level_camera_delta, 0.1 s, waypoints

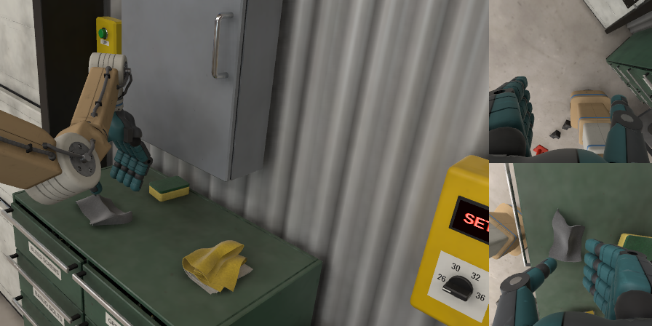R -269 531 1046, 1 100 0, 68 -1 74, 54, tips 0 -41 181, 43 39 184, 14 39 184, -14 39 184, -43 39 184. L -956 647 1090, 0 100 0, 100 0 4, 156, tips 0 97 180, 43 -93 183, 14 -93 183, -14 -93 183, -43 -93 183. Camera 634, 4 40 92, 100 -9 0

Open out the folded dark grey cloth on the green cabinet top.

R490500503500467500501t500500500i500500500m500500500r500500500l500500500 L500500499500500500500
